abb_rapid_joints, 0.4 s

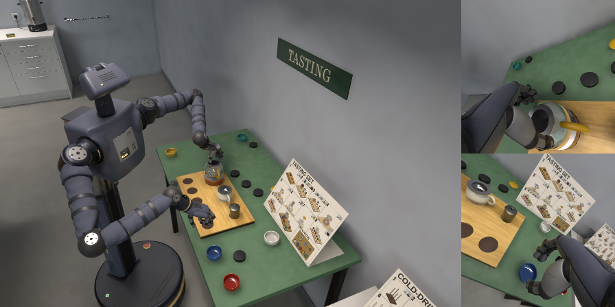R joints 56 40 -69 113 48 -64 30, 502 -66 174, 0 0 -100, 77 64 0, 44, tips 15 17 124, 24 76 125, 6 76 125, -10 40 66, -21 39 59. L joints 66 75 -94 134 44 -104 141, 356 387 158, 0 0 -100, -19 -98 0, 79, tips 15 0 124, 21 -94 125, 4 -94 125, -12 -95 122, -27 -94 107. Torso joints 782. Base. Camera 994 -901 1186, -32 76 -56, 92 39 0
T_ROB_R: MoveAbsJ [55.8,39.8,-69.5,112.9,47.9,-64.2,29.7], vmax, fine, tool0;
T_ROB_R: g_MoveTo 44.0;
T_ROB_R: Set_thumb [15.2,17.2,124.4];
T_ROB_R: Set_index [23.8,76.1,125.5];
T_ROB_R: Set_middle [6.3,76.3,124.9];
T_ROB_R: Set_ring [-9.6,39.9,65.8];
T_ROB_R: Set_little [-21.4,39.0,59.3];
T_ROB_L: MoveAbsJ [66.4,75.5,-93.8,133.5,43.6,-104.2,140.6], vmax, fine, tool0;
T_ROB_L: g_MoveTo 78.7;
T_ROB_L: Set_thumb [14.8,-0.1,124.3];
T_ROB_L: Set_index [21.2,-93.7,125.5];
T_ROB_L: Set_middle [3.7,-93.9,125.5];
T_ROB_L: Set_ring [-12.2,-94.6,121.9];
T_ROB_L: Set_little [-27.4,-94.3,107.3];
Set_torso [781.7];
Set_base [0.0,0.0,0.0];

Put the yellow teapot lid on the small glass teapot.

T_ROB_R: MoveAbsJ [55.8,39.8,-69.5,112.8,47.9,-64.2,29.6], vmax, fine, tool0;
T_ROB_R: Set_thumb [15.3,17.3,124.4];
T_ROB_R: Set_index [23.7,75.9,125.5];
T_ROB_R: Set_middle [6.3,76.4,124.9];
T_ROB_R: Set_ring [-9.7,40.0,65.7];
T_ROB_R: Set_little [-21.3,39.0,59.3];
T_ROB_L: MoveAbsJ [71.0,77.2,-89.3,134.5,48.2,-106.7,133.6], vmax, fine, tool0;
T_ROB_L: g_MoveTo 60.2;
T_ROB_L: Set_thumb [14.8,-12.6,124.3];
T_ROB_L: Set_index [21.2,-81.9,125.4];
T_ROB_L: Set_middle [3.7,-82.2,125.4];
T_ROB_L: Set_ring [-12.1,-83.8,121.9];
T_ROB_L: Set_little [-27.3,-83.8,109.1];
Set_base [-0.2,0.0,0.0];
